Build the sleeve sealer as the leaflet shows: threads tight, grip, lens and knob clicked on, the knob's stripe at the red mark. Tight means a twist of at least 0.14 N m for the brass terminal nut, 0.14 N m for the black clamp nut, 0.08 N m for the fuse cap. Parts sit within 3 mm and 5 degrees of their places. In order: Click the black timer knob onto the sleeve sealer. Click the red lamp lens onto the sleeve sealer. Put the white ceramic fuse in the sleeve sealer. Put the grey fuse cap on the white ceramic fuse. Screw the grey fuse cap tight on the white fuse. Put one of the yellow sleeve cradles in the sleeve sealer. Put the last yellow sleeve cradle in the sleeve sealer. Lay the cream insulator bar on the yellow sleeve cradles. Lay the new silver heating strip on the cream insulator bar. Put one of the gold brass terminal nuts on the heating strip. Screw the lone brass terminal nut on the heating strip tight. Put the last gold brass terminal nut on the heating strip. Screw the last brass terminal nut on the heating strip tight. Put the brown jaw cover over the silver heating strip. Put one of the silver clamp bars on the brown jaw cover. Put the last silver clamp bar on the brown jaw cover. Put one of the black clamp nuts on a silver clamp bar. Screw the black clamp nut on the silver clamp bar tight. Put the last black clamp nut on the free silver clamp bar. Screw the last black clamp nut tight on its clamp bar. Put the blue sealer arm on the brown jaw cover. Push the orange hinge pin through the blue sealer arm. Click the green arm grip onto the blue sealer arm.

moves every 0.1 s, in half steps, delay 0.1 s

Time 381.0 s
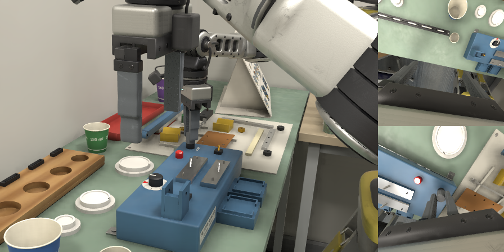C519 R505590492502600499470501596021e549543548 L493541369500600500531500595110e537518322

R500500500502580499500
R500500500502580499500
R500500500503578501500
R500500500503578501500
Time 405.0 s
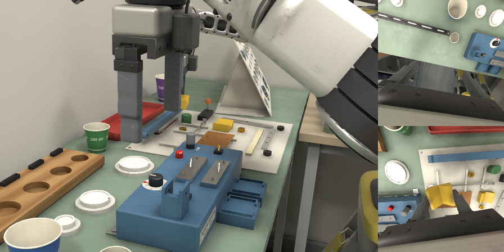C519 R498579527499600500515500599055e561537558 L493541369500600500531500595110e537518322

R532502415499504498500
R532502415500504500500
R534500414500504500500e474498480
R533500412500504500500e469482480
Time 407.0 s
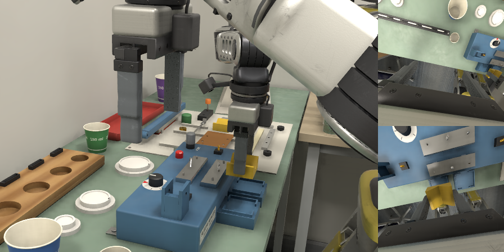C519 R530586439500600501531499595055e528538511 L493541369500600500531500595110e537518322

R501554502
R499538503
R499520503
R500510500
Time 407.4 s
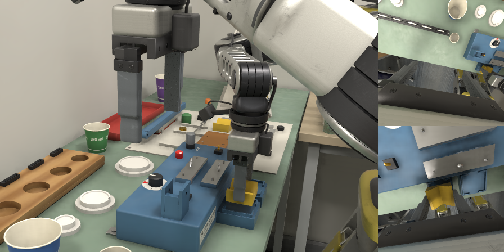C519 R530598439500600500531500595055e529544511 L493541369500600500531500595110e537518322

hold
hold
hold
R500500500
R499504503
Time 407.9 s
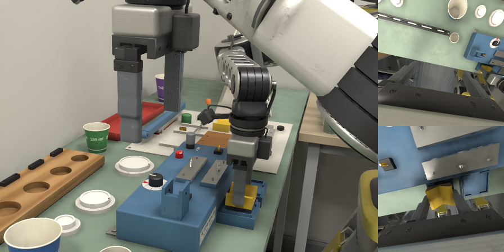C519 R530599439500600500531500595055e530545511 L493541369500600500531500595110e537518322

R500506504
R499506503
R500506500
R500506500
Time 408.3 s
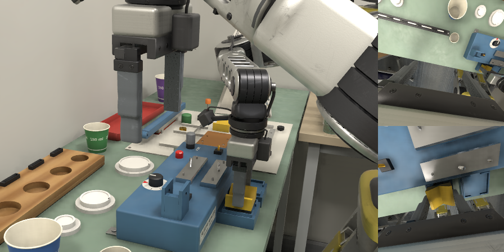C519 R530601439500600500531500595055e530545511 L493541369500600500531500595110e537518322

R500506500
R498506501
R500506500
R500506500
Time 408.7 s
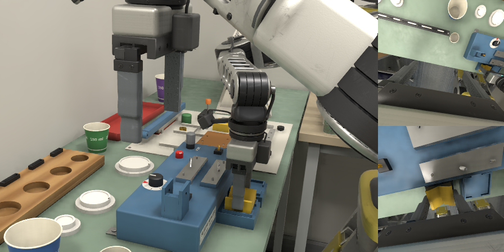C519 R530602439500600500531500595055e530546511 L493541369500600500531500595110e537518322

R500506500
R500506500
R500506500
R500500500
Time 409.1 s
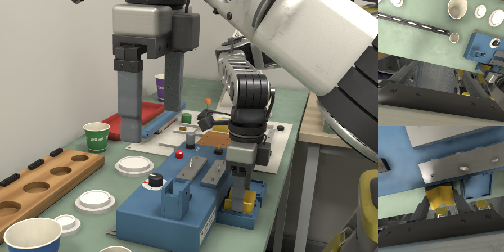C519 R530603439500600500531500595055e530546511 L493541369500600500531500595110e537518322

hold
hold
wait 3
R500500500500500500517
hold
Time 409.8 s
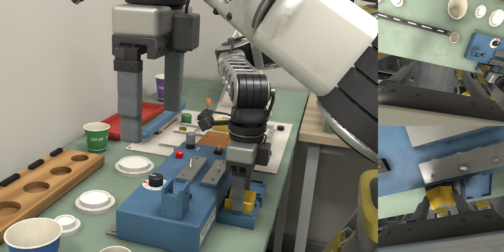C519 R530603439500600500531500595055e530546511 L493541369500600500531500595110e537518322

hold
hold
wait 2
R500482500
R500460500
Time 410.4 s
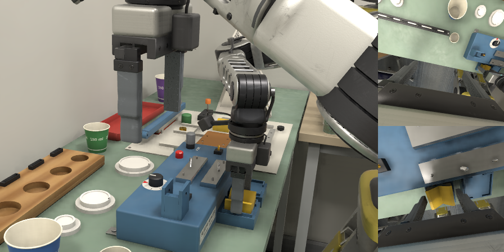C519 R530603439500600500531500595072e530546511 L493541369500600500531500595110e537518322

R501436502
R502422508
R501428531
R501446558
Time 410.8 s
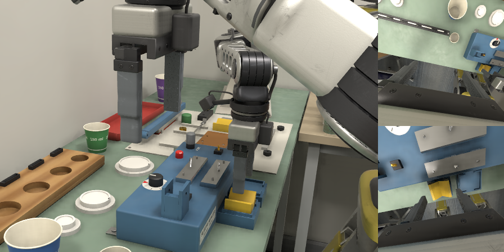C519 R530591440500600500531500595072e529540512 L493541369500600500531500595110e537518322

R500470577
R502490585
R501500588502502499500
R502502589
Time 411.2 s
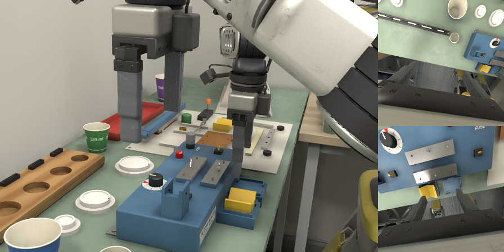C519 R530583455500600500531500595072e533537526 L493541369500600500531500595110e537518322

R502502589
R502502589
R499500589
R498498590500502500500
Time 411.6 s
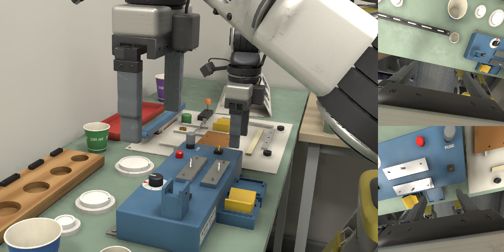C519 R531583476500600500531500595072e548536548 L493541369500600500531500595110e537518322

R498498590
R499500589
R502500589
R503500591
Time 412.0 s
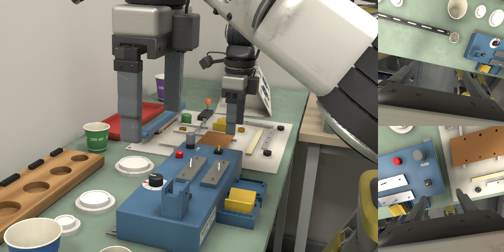C519 R530583495500600500532500595072e565535561 L493541369500600500531500595110e537518322

R502500589
R499500589502502499500
R500502590
R498502591
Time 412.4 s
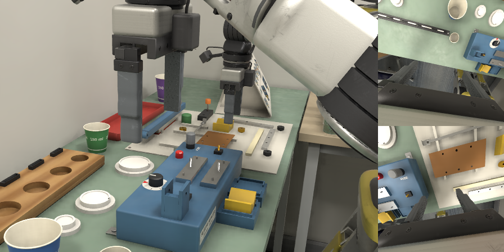C519 R531583512500600500533500595072e578533566 L493541369500600500531500595110e537518322

R500502590
R499500589501502502500
R499498589
R500498590
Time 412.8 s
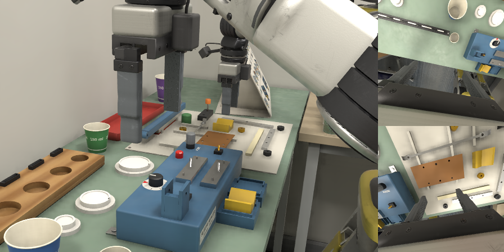C519 R531583531500600500533500594072e592531570 L493541369500600500531500595110e537518322

R501498592
R501500592
R503500591
R502504589500502500500
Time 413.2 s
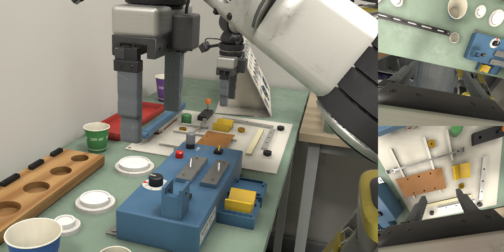C519 R531583553500600500534500594072e602530570 L493541369500600500531500595110e537518322

R503522578
R500544561
R499560537
R499562514e496504500
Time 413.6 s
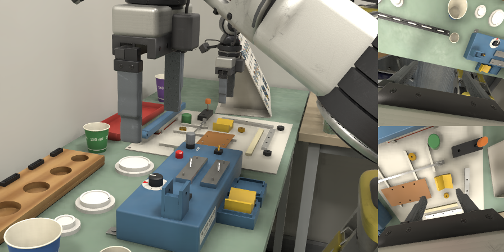C519 R532588567500600500535500594072e604530570 L493541369500600500531500595110e537518322

R498552501
R497536499
R499520498
R500510500
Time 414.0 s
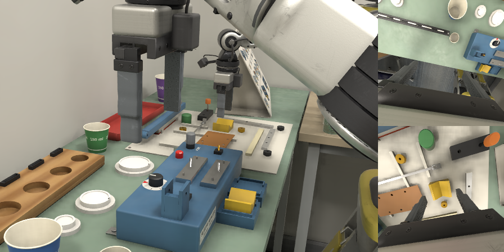C519 R531599569500600500535500594072e602532570 L493541369500600500531500595110e537518322

hold
hold
hold
R499508498
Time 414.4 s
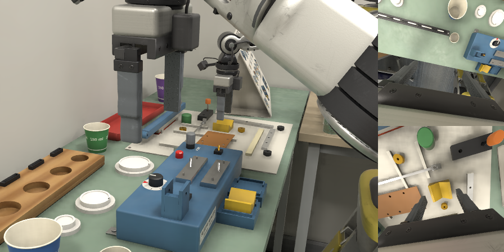C519 R531600569500600500535500594072e602532570 L493541369500600500531500595110e537518322

R499518498
R500526500
R501530502
R501526502
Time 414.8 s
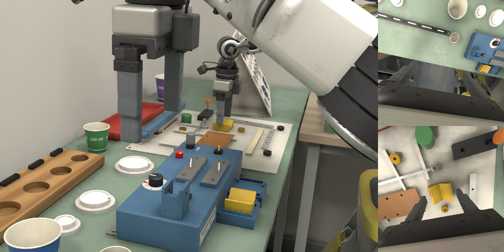C519 R531604569500600500535500594072e602533570 L493541369500600500531500595110e537518322

R500518500
R500510500
hold
hold
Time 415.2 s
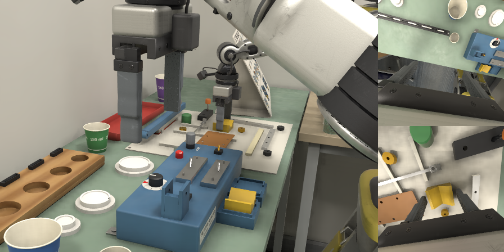C519 R531607569500600500535500594072e601534570 L493541369500600500531500595110e537518322

R500500500
R500500500502502499500
hold
R500500500500500500500
hold
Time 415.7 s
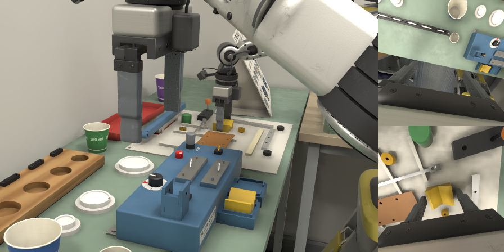C519 R531608569500600501535499594072e601534570 L493541369500600500531500595110e537518322

hold
R500500500500500500460
R500500500500500500460
R500500500500500500460
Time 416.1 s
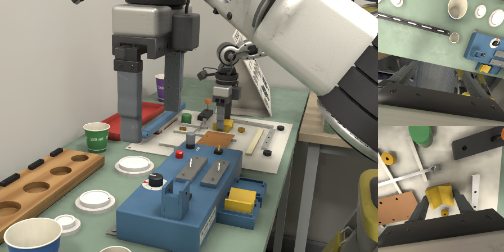C519 R531608569500600500535500594055e601534570 L493541369500600500531500595110e537518322

R500500500500500500490
R500500500500500500490
R500500500500500500490
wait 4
R500480500
R499458498
R499434498
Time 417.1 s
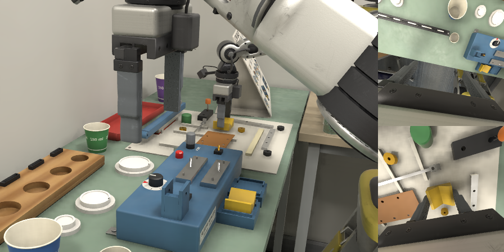C519 R531605569500600501535500594055e601534570 L493541369500600500531500595110e537518322

R501418497
R501412488
R502418474
R502442447
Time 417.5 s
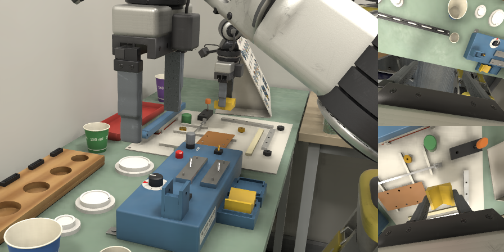C519 R531586566500600501535499594055e604529570 L493541369500600500531500595110e537518322

R503468424
R502488410500498500500
R502498406
R505504407
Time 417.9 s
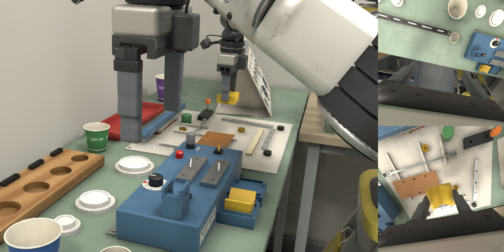C519 R532581551500600501534499594055e602529570 L493541369500600500531500595110e537518322

R506502409497498499500e468500499
R506500409e461498498
R505498407
R503500408
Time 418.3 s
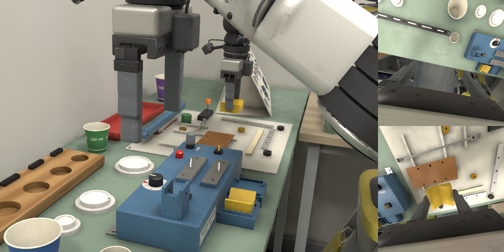C519 R533582531500600500534500594055e595530570 L493541369500600500531500595110e537518322

R502500406500498500500
R507502406
R510500407
R508498408
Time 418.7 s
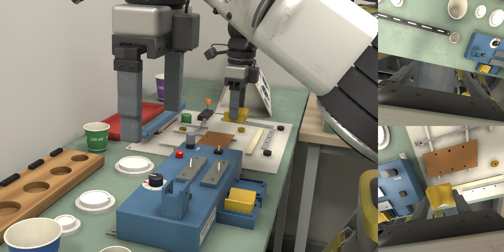C519 R534582511500600501533499594055e581532568 L493541369500600500531500595110e537518322

R505496407499498498500
R504498405e409502456
R505500407498498501500
R506500409
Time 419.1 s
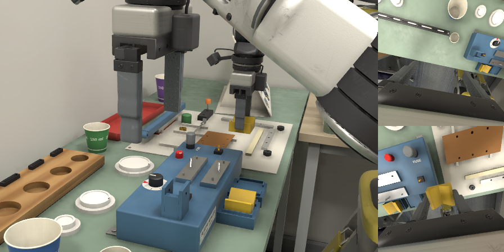C519 R535582492500600501532499595055e563534560 L493541369500600500531500595110e537518322

R506498409
R505500407
R503504408500498500500
R502524418
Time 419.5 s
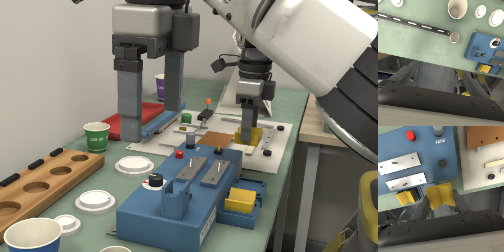C519 R536582472500600500531500595055e545535545 L493541369500600500531500595110e537518322

R499548435
R499564464
R499566489
R501554502
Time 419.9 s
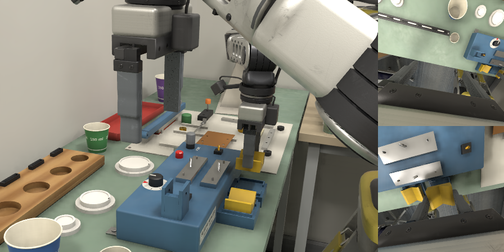C519 R536594460500600501531499595055e537542532 L493541369500600500531500595110e537518322

R501538502
R500520500
R499510498
hold
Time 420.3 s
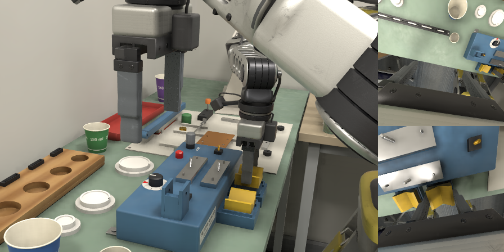C519 R536599460500600500531500595055e538545532 L493541369500600500531500595110e537519322

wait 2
R502500499
R504504500
R504508500
R503508501
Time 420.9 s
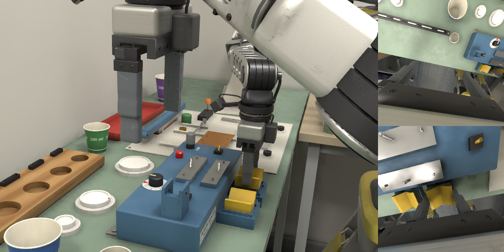C519 R537600460500600500531500595055e538546532 L493541369500600500531500595110e537519322

R500506500
R500504500
R500504500
R500500500
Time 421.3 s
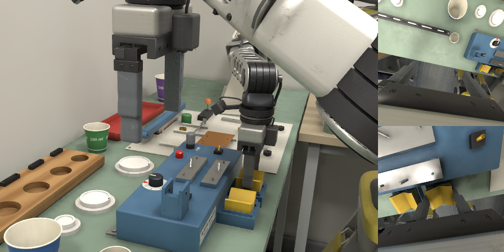C519 R537601460500600500531500595055e538546532 L493541369500600500531500595110e537518322

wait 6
R498500501
hold
hold
R500502500
R502504499
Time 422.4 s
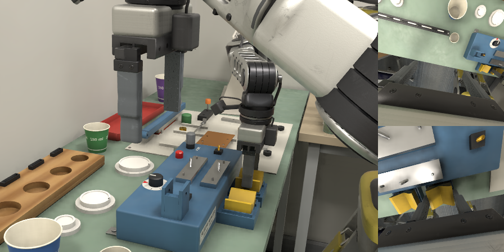C519 R537601460500600500531500595055e538546532 L493541369500600500531500595110e537519322

R502506499
hold
R500506500
R500506500
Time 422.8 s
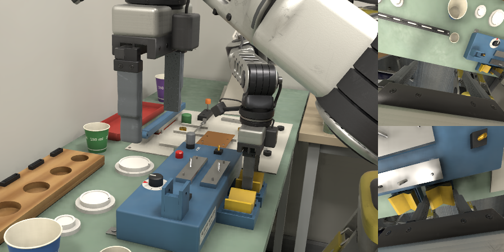C519 R537602460500600500531500595055e538547532 L493541369500600500531500595110e537519322

R500506500
R500500500
hold
hold
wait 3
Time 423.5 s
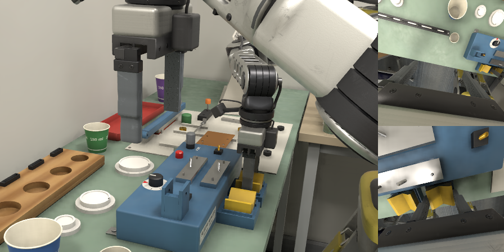C519 R537603460500600500531500595055e539547532 L493541369500600500531500595110e537519322

R500500500500500500515
hold
hold
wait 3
R500482500
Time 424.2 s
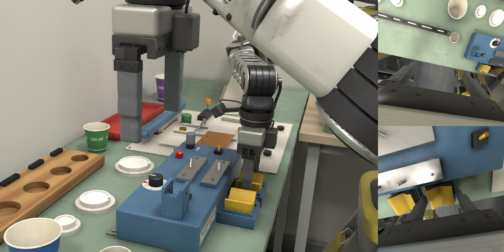C519 R537603460500600500531500595070e539547532 L493541369500600500531500595110e537519322

R500460500
R500438504
R499426512500498500500
R499436528500488500500
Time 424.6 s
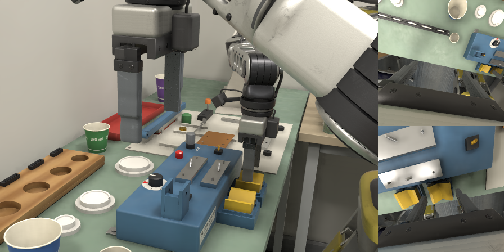C519 R537595461500600500531500595070e538544533 L493541369500600500531500595110e537519322

R500456543500478500500
R501478558499472498500
R501490567499470498500
R502496569500468500500
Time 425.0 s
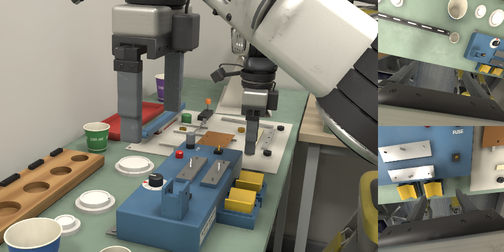C519 R537585469500600500517500598070e542537541 L493541369500600500531500595110e537519322

R502498569500466500500
R502502569502466499500
R502504569502468499500
R501502570500468500500
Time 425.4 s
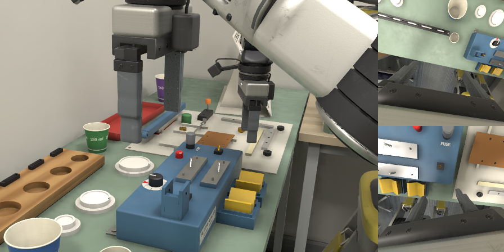C519 R538584484500600499493501600070e554536554 L493541369500600500531500595110e537519322

R501500570500466500500
R502500572500466500500
R502500572500466500500
R501498570500466500500
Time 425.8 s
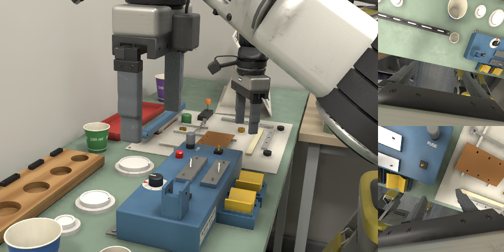C519 R538584499500600499469501595070e570534564 L493541369500600500531500595110e537519322

R503498571502466499500
R510500574502466499500
R516502577500468500500
R525506577500468500500
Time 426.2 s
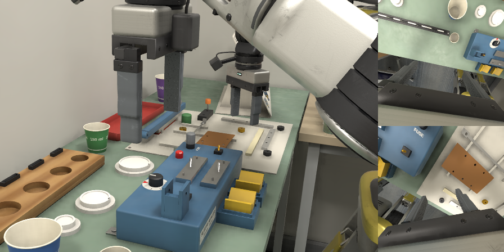C519 R539584514501600500447501585070e586532569 L493541369500600500531500595110e537519322

R529508577501466502500
R534508577501466502500
R535506579500466500500
R535508579502466499500
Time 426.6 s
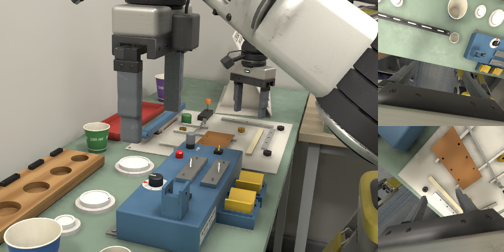C519 R546586533500600500426500567070e610529570 L493541369500600500531500595110e537519322

R532508578502466499500
R532508578500466500500
R531510576500466500500
R529514573500468500500
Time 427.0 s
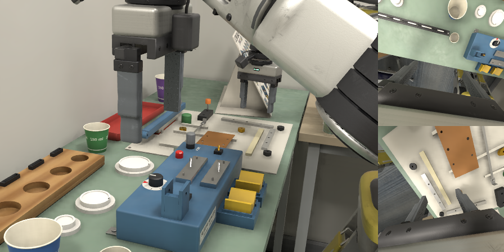C519 R552587548500600500413500550070e621526567 L493541369500600500531500595110e537519322

R527522565502470499500
R519538544502480499500
R509554522
R502550508
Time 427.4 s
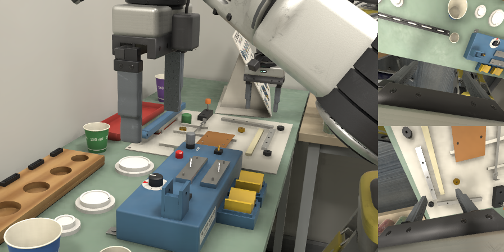C519 R558592561501600500405501531070e628524565 L493541369500600500531500595110e537519322

R500536500
R500518500
R500508500
hold
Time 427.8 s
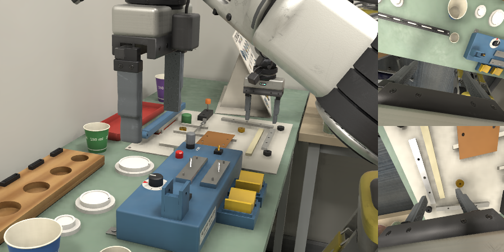C519 R558601562501600500405501531070e627525565 L493541369500600500531500595110e537519322

hold
hold
R500502500500500500460
R500506500500500500460
R501510497500500500460
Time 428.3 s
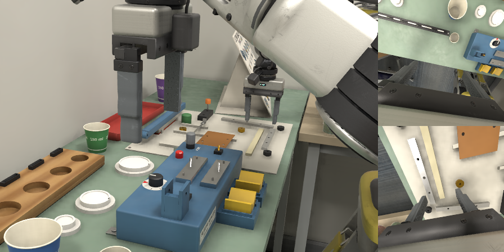C519 R558601562501600500405501531049e626525566 L493541369500600500531500595110e537519322

R501510497500500500489
R502510499
R502510499
R502512499
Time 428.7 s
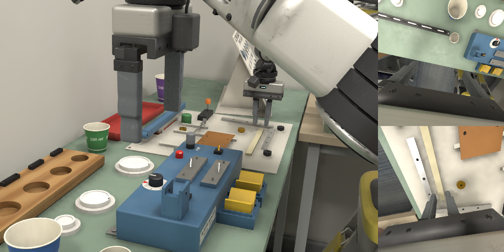C519 R558603561501600500405501531022e626525566 L493541369500600500531500595110e537519322

R499514498498500501500
R499512498
R499510498
R500510500
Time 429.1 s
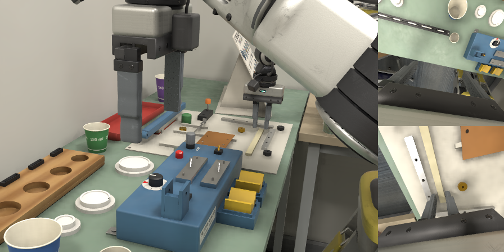C519 R558606561500600500405500531022e625525566 L493541369500600500531500595110e537519322

R500512500
R500512500
R500512500
R501510502
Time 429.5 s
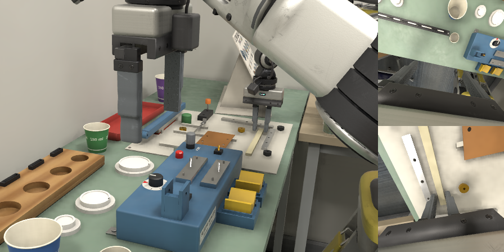C519 R558608561500600500405500531022e625526566 L493541369500600500531500595110e537519322

R501506502
R500502500
hold
hold
R500500500500500500478
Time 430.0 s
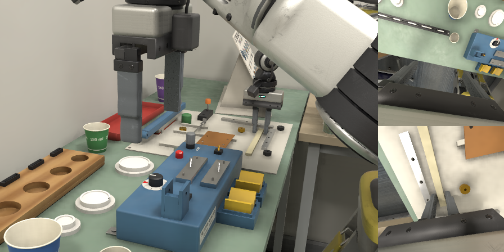C519 R558609561500600500405500531022e624526566 L493541369500600500531500595110e537519322

hold
hold
hold
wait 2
R500480500
